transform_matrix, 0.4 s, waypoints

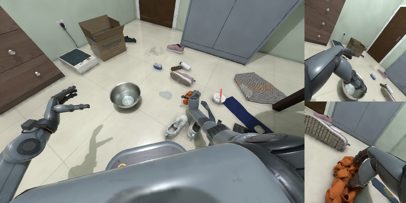R 602 -497 33, 36 -17 -92, 57 -74 36, 59, tips 17 7 123, 27 82 125, 6 83 125, -16 83 121. L 443 249 435, 56 -77 -32, -83 -55 -11, 96, tips 17 13 122, 29 -106 123, 6 -107 125, -18 -107 121. Camera 119 -14 799, 55 -11 -83, -20 -98 0
right matrix: 0.739 0.568 0.362 0.602 0.652 -0.738 -0.172 -0.497 0.170 0.363 -0.916 0.033; gripper: 0.059; thumb: 0.017 0.007 0.123; index: 0.027 0.082 0.125; middle: 0.006 0.083 0.125; ring: -0.016 0.083 0.121
left matrix: 0.097 -0.826 0.556 0.443 -0.324 -0.554 -0.766 0.249 0.941 -0.106 -0.321 0.435; gripper: 0.096; thumb: 0.017 0.013 0.122; index: 0.029 -0.106 0.123; middle: 0.006 -0.107 0.125; ring: -0.018 -0.107 0.121

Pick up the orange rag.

right matrix: 0.740 0.567 0.363 0.600 0.652 -0.737 -0.178 -0.498 0.167 0.368 -0.915 0.029; gripper: 0.045; thumb: 0.017 0.014 0.123; index: 0.026 0.074 0.125; middle: 0.006 0.075 0.125; ring: -0.016 0.075 0.121
left matrix: 0.124 -0.829 0.545 0.448 -0.339 -0.552 -0.762 0.274 0.932 -0.091 -0.350 0.439
